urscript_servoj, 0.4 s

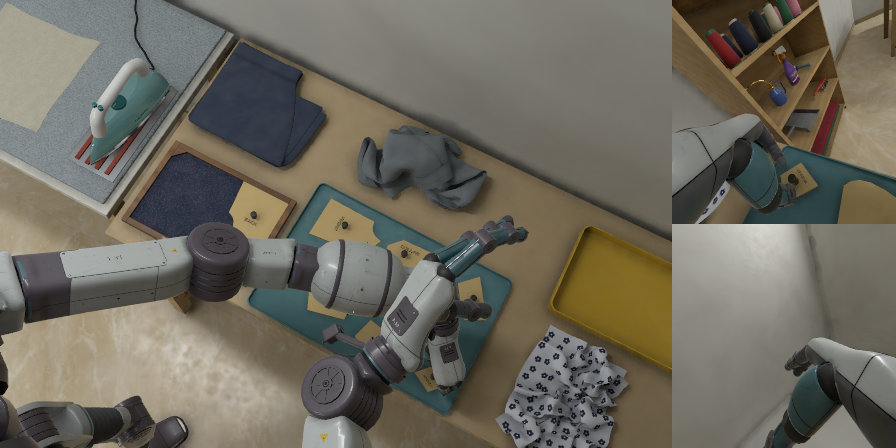R joints -26 126 44 123 -1 -53 92, 721 -220 1576, 94 -15 -31, 34 39 85, 119, tips 21 -14 152, 30 130 154, 6 130 154. L joints 70 -7 -73 34 95 -63 -72, 737 -242 855, 0 0 -100, 17 99 -1, 16, tips 21 -32 153, 23 -84 155, 8 -54 93. Torso joints 569. Camera 395 -351 2489, 19 30 -93, 86 -52 1
servoj([-0.4456, 2.2054, 0.7723, 2.1458, -0.0148, -0.9257, 1.5996]) # right
rq_move(0) # right
set_thumb([0.021, -0.014, 0.152]) # right
set_index([0.030, 0.130, 0.154]) # right
set_middle([0.006, 0.130, 0.154]) # right
servoj([1.2272, -0.1171, -1.2794, 0.5956, 1.6627, -1.1038, -1.2572]) # left
rq_move(220) # left
set_thumb([0.021, -0.032, 0.153]) # left
set_index([0.023, -0.084, 0.155]) # left
set_middle([0.008, -0.054, 0.093]) # left
set_torso([0.569])

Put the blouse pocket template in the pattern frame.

set_thumb([0.021, -0.013, 0.152]) # right
set_middle([0.006, 0.130, 0.155]) # right
servoj([1.2260, -0.1190, -1.2787, 0.5918, 1.6621, -1.1028, -1.2592]) # left
set_index([0.022, -0.083, 0.155]) # left
